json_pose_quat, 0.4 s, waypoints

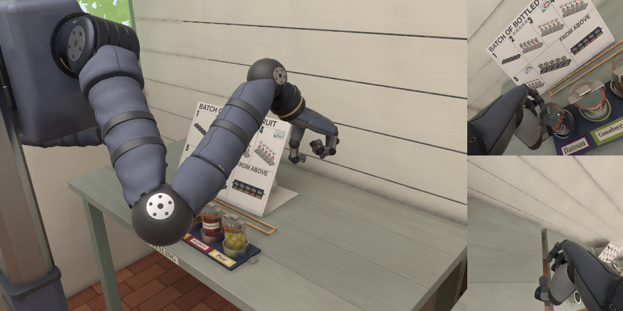R 368 -472 322, 1 0 -100, 91 -42 1, 18, tips 17 24 106, 17 70 108, 6 44 74, -10 40 66, -21 39 59. L 342 125 100, 6 0 -100, -100 -4 -6, 3, tips 17 -34 105, 19 -59 108, 7 -45 63, -10 -42 56, -22 -41 51. Base. Camera -304 -962 700, 62 68 -40, 72 -69 -6
{"right": {"position": [0.368, -0.472, 0.322], "rotation": [0.002, 0.843, 0.537, 0.002], "gripper": 0.018, "thumb": [0.017, 0.024, 0.106], "index": [0.017, 0.070, 0.108], "middle": [0.006, 0.044, 0.074], "ring": [-0.010, 0.040, 0.066], "little": [-0.021, 0.039, 0.059]}, "left": {"position": [0.342, 0.125, 0.100], "rotation": [0.021, -0.722, 0.691, -0.021], "gripper": 0.003, "thumb": [0.017, -0.034, 0.105], "index": [0.019, -0.059, 0.108], "middle": [0.007, -0.045, 0.063], "ring": [-0.010, -0.042, 0.056], "little": [-0.022, -0.041, 0.051]}, "base": [0.000, 0.000, 0.000]}

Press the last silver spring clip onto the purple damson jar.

{"right": {"position": [0.370, -0.472, 0.321], "rotation": [0.002, 0.843, 0.537, 0.001], "index": [0.017, 0.070, 0.107], "ring": [-0.010, 0.041, 0.065]}, "left": {"position": [0.342, 0.126, 0.092], "rotation": [0.018, -0.722, 0.692, -0.015], "gripper": 0.001, "thumb": [0.020, -0.050, 0.097], "index": [0.022, -0.041, 0.097], "middle": [0.007, -0.045, 0.062], "ring": [-0.011, -0.042, 0.056], "little": [-0.021, -0.040, 0.052]}}
